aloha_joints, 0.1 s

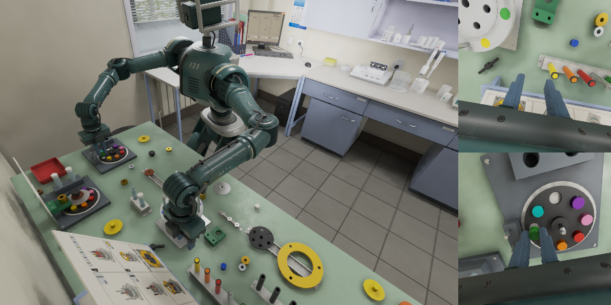R joints 83 8 -98 62 -91 78 129, 548 -28 57, 0 0 -100, -97 -25 0, 17. L joints 102 77 -107 68 94 -85 5, 431 597 144, 0 1 -100, -25 97 1, 33. Torso joints 387. Base. Camera 551 917 739, -47 -62 -63, -83 56 7
[1.774, 1.339, -1.874, 1.183, 1.647, -1.489, 0.091, 0.30, 1.457, 0.147, -1.717, 1.078, -1.596, 1.368, 2.257, 0.15, 0.387, 0.000, 0.000, 0.000]

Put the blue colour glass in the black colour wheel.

[1.729, 1.448, -1.872, 1.185, 1.633, -1.441, -0.011, 0.30, 1.456, 0.147, -1.718, 1.076, -1.595, 1.368, 2.256, 0.10, 0.387, 0.000, 0.000, 0.000]
